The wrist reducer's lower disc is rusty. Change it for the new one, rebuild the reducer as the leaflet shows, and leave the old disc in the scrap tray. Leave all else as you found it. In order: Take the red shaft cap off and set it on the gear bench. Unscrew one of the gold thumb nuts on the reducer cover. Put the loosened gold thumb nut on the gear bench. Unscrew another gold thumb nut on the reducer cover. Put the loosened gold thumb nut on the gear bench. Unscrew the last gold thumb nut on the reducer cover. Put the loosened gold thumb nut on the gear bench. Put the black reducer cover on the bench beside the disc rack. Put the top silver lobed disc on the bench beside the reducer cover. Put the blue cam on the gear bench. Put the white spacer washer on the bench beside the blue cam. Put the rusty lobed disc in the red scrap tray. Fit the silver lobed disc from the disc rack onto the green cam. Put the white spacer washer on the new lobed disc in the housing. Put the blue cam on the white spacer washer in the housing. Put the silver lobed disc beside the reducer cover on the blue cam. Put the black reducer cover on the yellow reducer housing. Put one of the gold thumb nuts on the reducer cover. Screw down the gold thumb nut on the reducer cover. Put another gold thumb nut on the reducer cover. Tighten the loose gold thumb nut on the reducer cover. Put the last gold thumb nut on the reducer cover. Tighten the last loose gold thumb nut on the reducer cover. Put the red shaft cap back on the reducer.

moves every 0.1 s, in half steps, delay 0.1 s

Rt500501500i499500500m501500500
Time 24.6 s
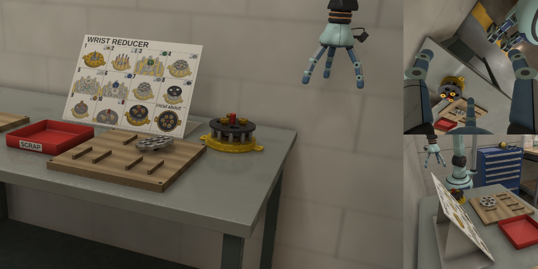C518 R597546540500600500486500401143t500418647i571541647m429541647e633471462

R487504504500510500500t500512500i490494500m510494500
R464512513500526500500
R439520525500544500500t500510499i491495499m509495499
R416528532500558500500t500507499i491495499m509495499
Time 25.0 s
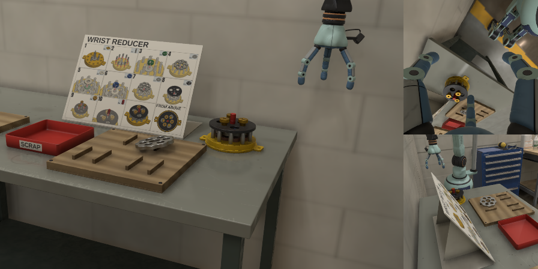C518 R590548543500600500468500405124t500430647i560535647m440535647e630472467

R402532536500568500500t500506500i490495500m510495500
R400532537501570502500t500505500i490494500m510494500
R400532537501570502500t500506500i489494500m511494500
R400532537501572502500t500507500i490494500m510494500
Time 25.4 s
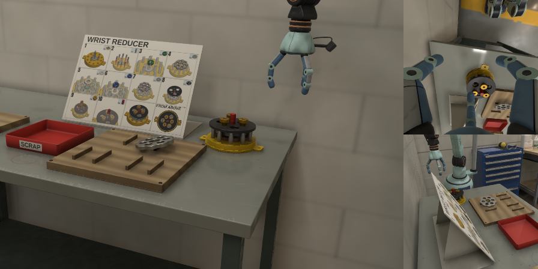C518 R566556552501600500421500439098t500439646i547527647m453527647e618480482

R401532539501572502500t500508500i490494500m510494500
R401532539501570502500t500508500i490494500m510494500
R408530535501566502500t500509500i490494500m510494500
R418528532501558502500t500509500i490494500m510494500
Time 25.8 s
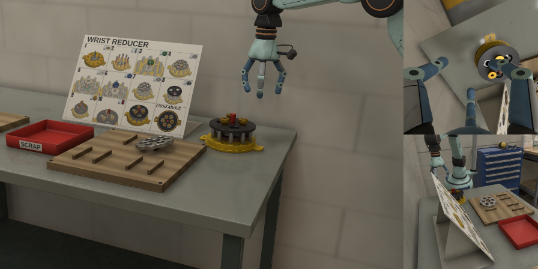C518 R548561559501600499402501480076t500448646i537521647m463521647e605493495

R436520524502544501500t500511500i490494500m510494500
R457514517502530501500t500512500i490494500m510494500
R478506509501518502500t500512500i489494500m511494500
Rt500512500i490494500m510494500
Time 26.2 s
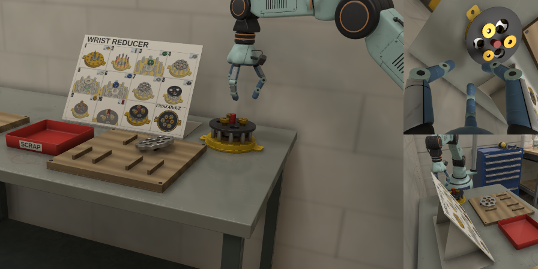C518 R537565563501600500400501505048t500462647i525514647m475514647e598503501

Rt500512500i495497500m505497500
R500500500t500512500i496498500m504498500
Rt500504499i493496498m507496498
Rt500501500i499499500m501499500
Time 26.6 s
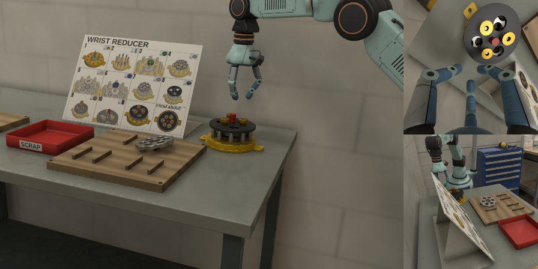C518 R537565563500600500400500505028t500475646i518510647m482510647e598503501

Rt500507498i492495496m508495496 B500502498
Rt500520492i479488487m521488487 B501505496
Rt500503501i503502501m497502501 B502509494
Ri509505504m491505504 B503512491
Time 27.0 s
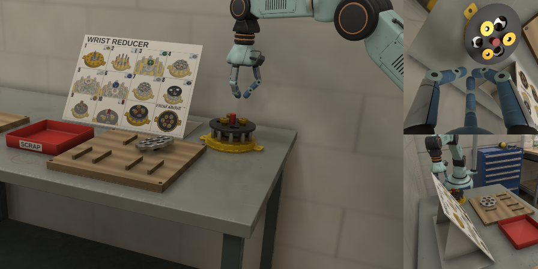C518 R538565562500600500400500506009t500485644i510505643m490505643e597503499

B503515489
Rt500497501 B503518487
B504522484
B505524482
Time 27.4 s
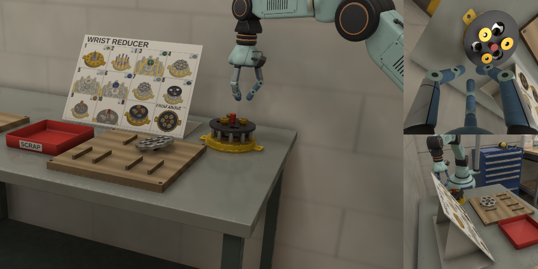C518 R540565559500600500401500510026t500479647i518510646m482510646e597503494

B505526481
B506529479
B506531477
B507532476
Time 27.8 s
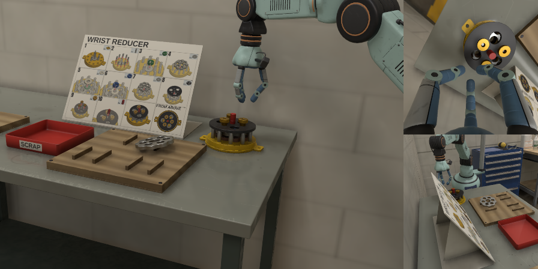C518 R542565553500600500401500516026t500479647i518510646m482510646e595503485

B507534475
B508536473
B508537473
B508538472
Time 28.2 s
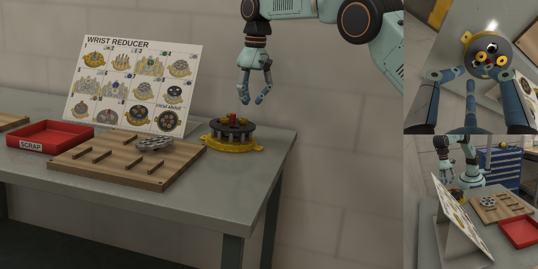C518 R545565547500600500403500524026t500479647i518510646m482510646e592503474

B508539471
B508539471
B508539472
B508538472
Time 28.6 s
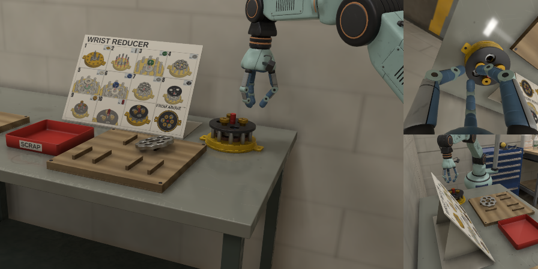C518 R547565539500600500405500533026t500479647i518510646m482510646e587503462

B508538471
B508537472
B508537473
B508535474
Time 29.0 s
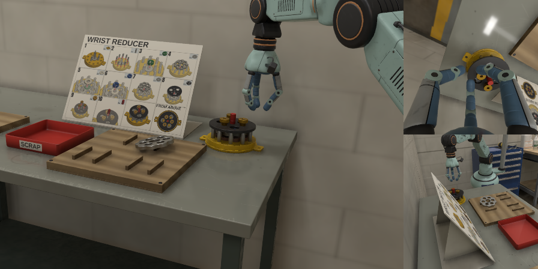C518 R548565530500600500409500542026t500479647i518510646m482510646e582503451

B507533476
B506531477
B506529478
B505527480
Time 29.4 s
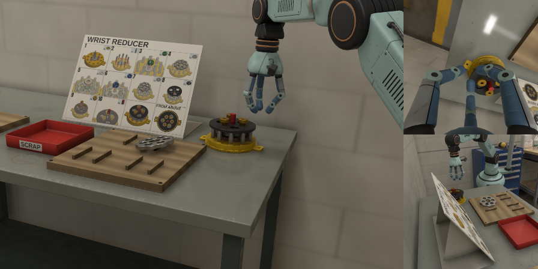C518 R549565524500600500412500547026t500479647i518510646m482510646e577503442

B505525482
B504522484
B504519486
B503516488
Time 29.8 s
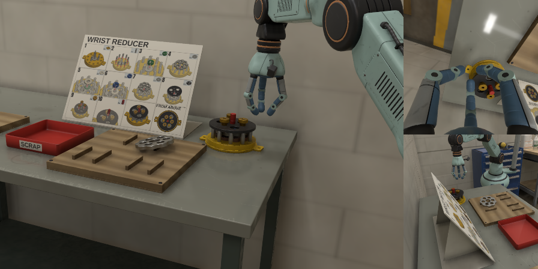C518 R549565519500600500414500552026t500479647i518510646m482510646e573503436

B503513490
B502509493
B501506496
hold
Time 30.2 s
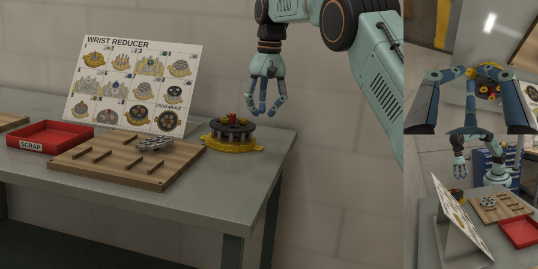C518 R549565517500600500415500553026t500479647i518510646m482510646e571503434

B501502498
B503504496
B505508493
B507512489
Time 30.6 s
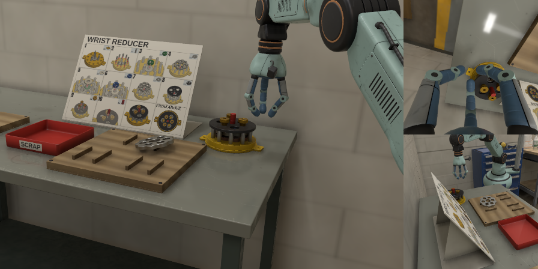C518 R549565517500600500416500554026t500479647i518510646m482510646e570503433

B510516486
B512519483
B514522480
B517525477
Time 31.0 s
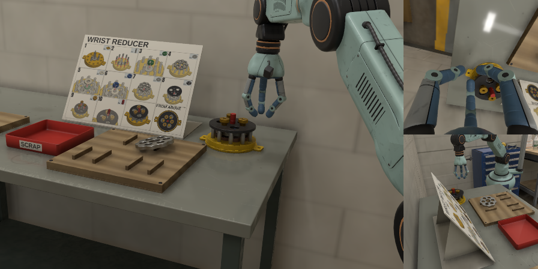C518 R548565516500600500419500558026t500479647i518510646m482510646e564503431

B519528475
B519530473
B521533470
B522534469
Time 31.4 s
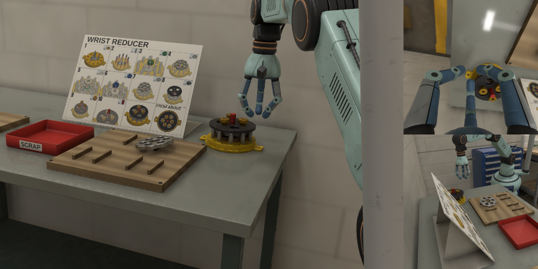C518 R545565514500600500424500565026t500479647i518510646m482510646e555503428

B524536467
B524536467
B525537466
B525537465
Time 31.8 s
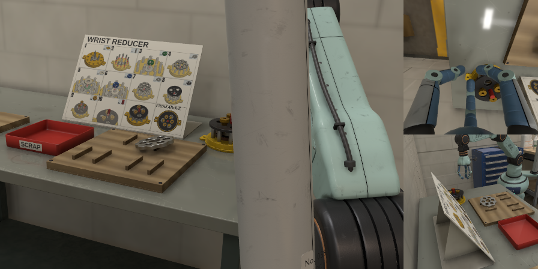C518 R541565511500600500432500573026t500479647i518510646m482510646e542503425

B525537466
B525538466
B524537467
B524536467
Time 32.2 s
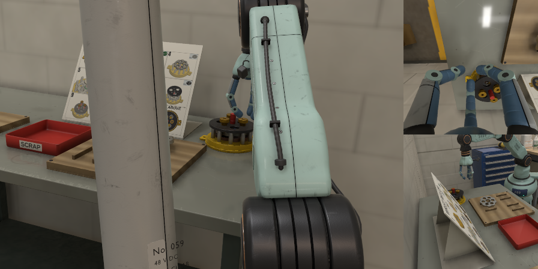C518 R537565510500600500439500579026t500479647i518510646m482510646e530503424

B523533469
B521531471
B520530472
B518528475
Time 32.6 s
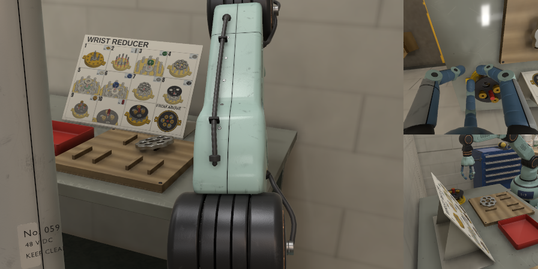C518 R534565509500600500446500584026t500479647i518510646m482510646e518503424

B516525478
B514522480
B512518482
B510515486
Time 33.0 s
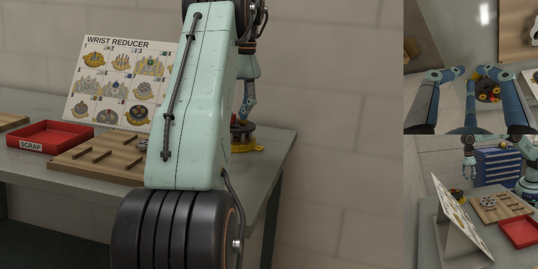C518 R532565508500600500452500588026t500479647i518510646m482510646e511503424

B507512490
B505508493
hold
B503502497
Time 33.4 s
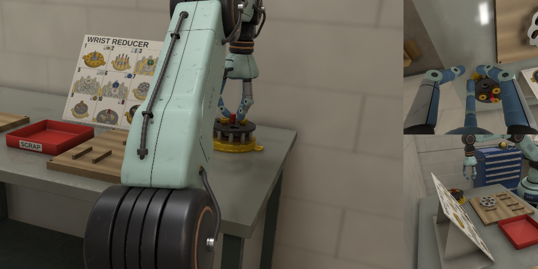C518 R531565508500600500454500589026t500479647i518510646m482510646e508503424

B509505493
B519510485
B530514477
B539518470
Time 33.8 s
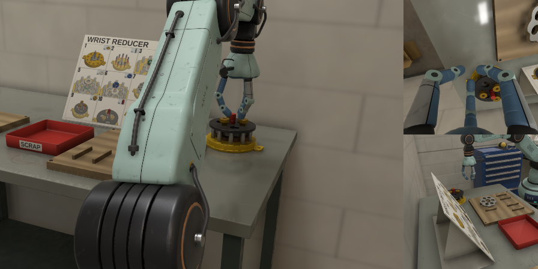C518 R531565511500600500457500590026t500479647i518510646m482510646e504503429

B547522465
B553525461
B558527457
B559527455
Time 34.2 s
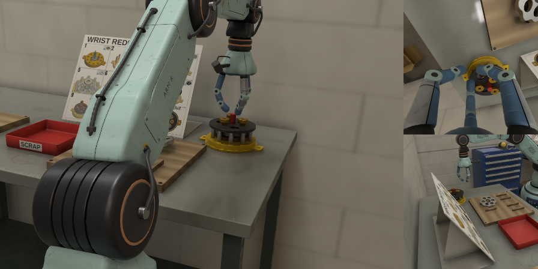C518 R530565523500600500468500595026t500479647i518510646m482510646e494503444

B559527455
B558526456
B554524459
B550523462
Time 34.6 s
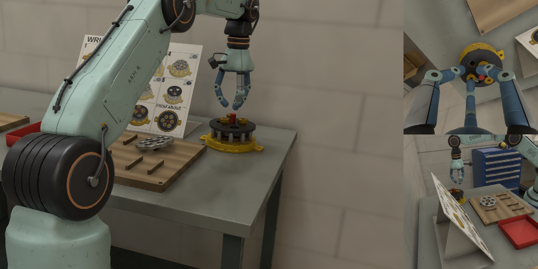C518 R531565536500600500481500598026t500479647i518510646m482510646e486503463

B543520466
B534516474
B526512480
B515508488
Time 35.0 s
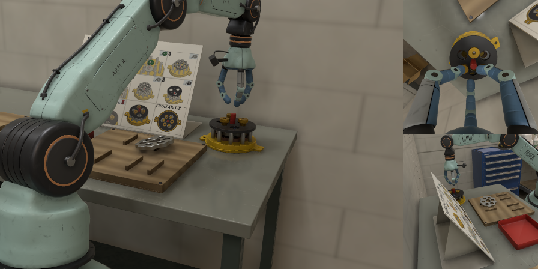C518 R533565545500600500490500599026t500479647i518510646m482510646e481503475

hold
hold
hold
hold
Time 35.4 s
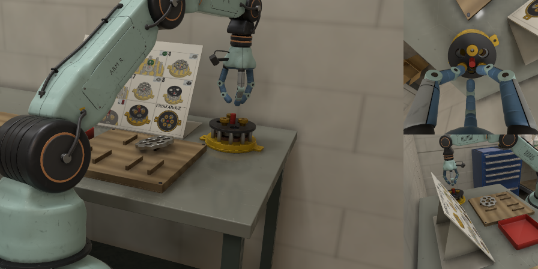C518 R534565544500600500490500600026t500479647i518510646m482510646e481503476

hold
hold
hold
R496514499
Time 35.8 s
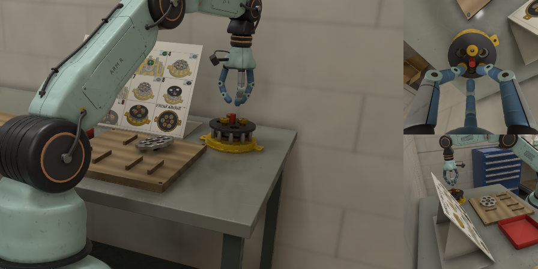C518 R534565545500600500490500600026t500479647i518510646m482510646e481503476

R490528501
R492538500
R498542501
R500536500
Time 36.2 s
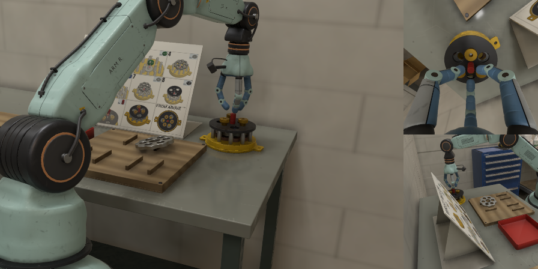C518 R532572545500600500490500600026t500479647i518510646m482510646e480502476

R500526500t500505500i496498500m504498500
R500514500
R500506500t500505500i496498500m504498500
Rt500505500i496498500m504498500
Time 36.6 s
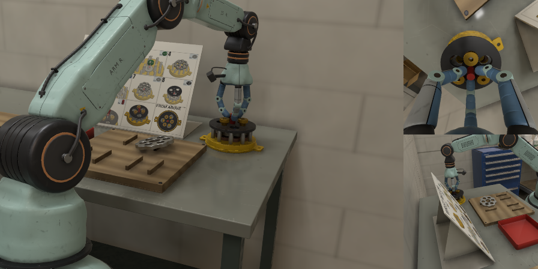C518 R532576545500600500490500600018t500484647i515508646m485508646e480503477

Rt500505500i496498500m504498500
Rt500503500i496498500m504498500
Rt500505498i494496497m506496497
Rt500517490i480488486m521488486
R500496500t500527482i468482473m532482473
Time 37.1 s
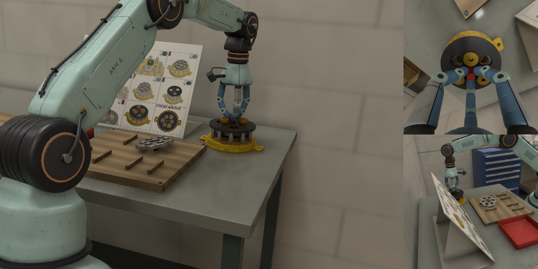C518 R532576545500600500490500600012t500487647i512507647m488507647e480503477

R500490500t500530479i465481468m535480468
R500486500i466481469m534480469
R500488500t500528480
R500490500
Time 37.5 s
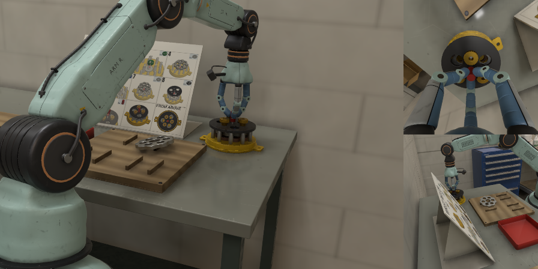C518 R532574545500600500490500600009t500489646i511506645m489507646e480502476

R500490500t500527481
hold
hold
hold
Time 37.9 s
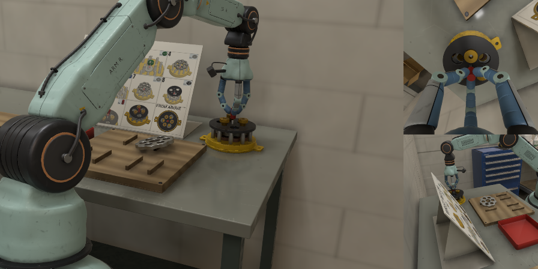C518 R532572545500600500490500600009t500489645i511506645m489507646e480502476

R500480500
R500460500500502500500
R500456492500508500500
R499464482500520500500
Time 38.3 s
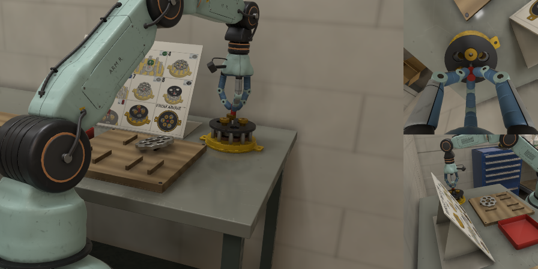C518 R532567545500600500492500600009t500489645i511506645m489507646e480501475

R498488465500550500500
R497512449500580500500
R498526438500594500500
R497530436500596500500
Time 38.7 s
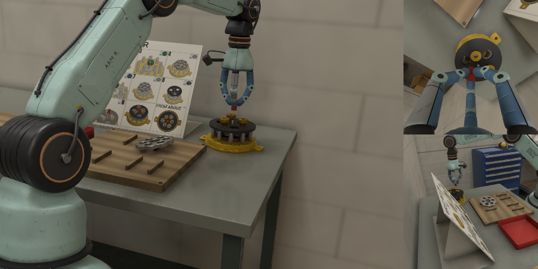C518 R532566536500600500535500594009t500489645i511506645m489507646e476493469

R496532434500598500500
R496530434498596501500
R496532432498598501500
R499532435500596500500
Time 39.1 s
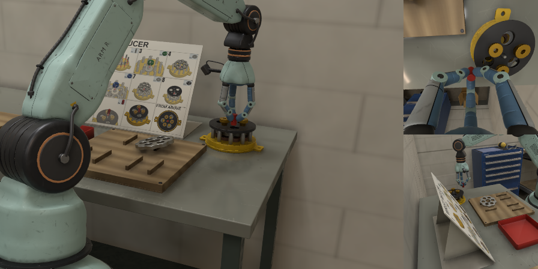C518 R531573521500600500589500545009t500489645i511506645m489507646e472486461

R498534440499594498500
R496534447498586501500
R497536463498556501500
R500538479500526500500
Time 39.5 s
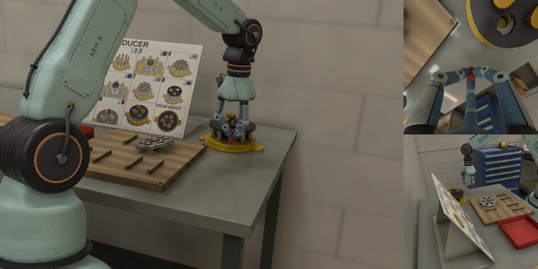C518 R530582508500600500598500478009t500489645i511506645m489507646e471484457

R500540492500508500500
R499540496
R500536500
R500528500t500521487i473485479m528484478
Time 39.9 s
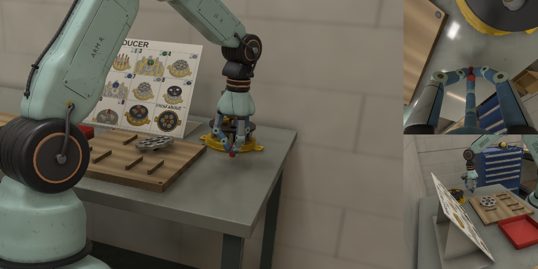C518 R530590507500600500597500475009t500489645i511506645m489507646e473485459

R500514500t500507496i490494494m511494494
Rt500499500i501500500m499500500
Rt500497500i502501500m497501500
Rt500496500i504502500m496502500
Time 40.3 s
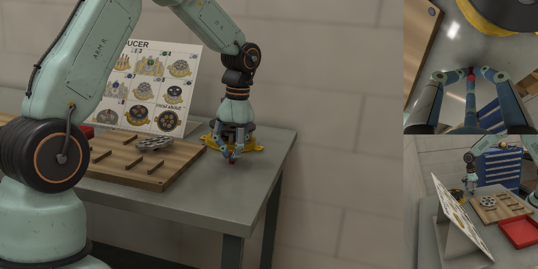C518 R530592507500600500597500475013t500487646i513507646m487507646e473486459

Rt500492500i506504500m494504500
hold
Rm497502500
hold
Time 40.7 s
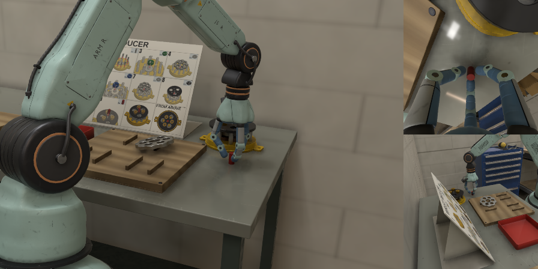C518 R530592507500600500597500475027t500479646i518511646m482511646e473486459

hold
hold
R500478500
R501452502t500496500i503502500m497502500
R502436506500504500500
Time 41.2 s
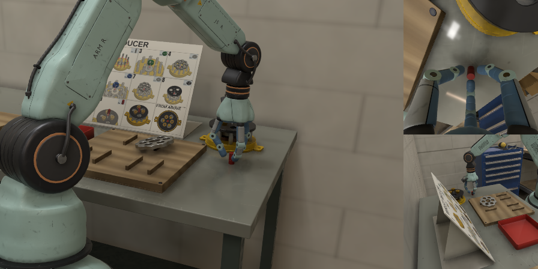C518 R530589507500600500597500475028t500478646i519511646m481511646e472484458

R502432514500512500500
R507446531500546500500
R513462550500580500500
R516476560498596501500
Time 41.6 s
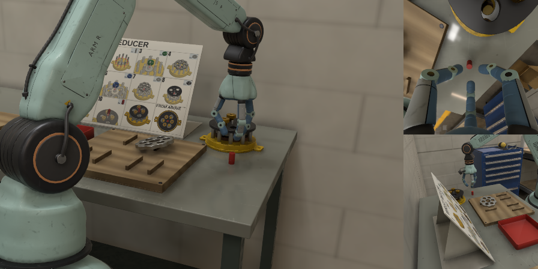C518 R532575514500600500583500444035t500474646i522513646m478513646e471485459

R517480564500600500500
R516482564499602498500
R516482564499600498500
R516480564502598499500
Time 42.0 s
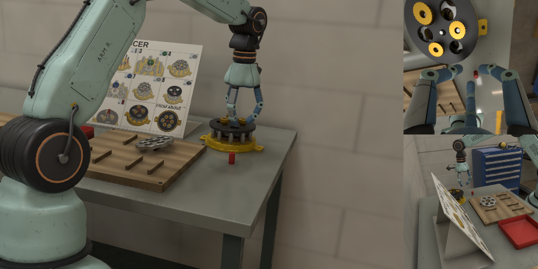C518 R535571526500600499531499405035t500474646i522513646m478513646e477492466

R516482564502598499500
R516488558500594500500
R512498546500578500500
R506512527502546499500
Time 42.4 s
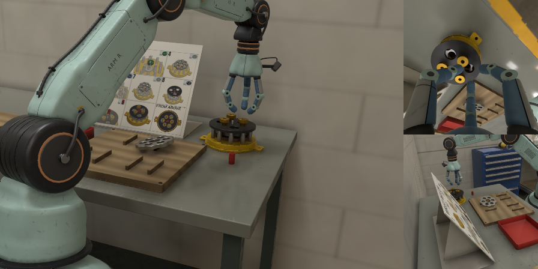C518 R539568540500600499456499410035t500474646i522513646m478513646e483502474

R504520511
R501514504
hold
hold
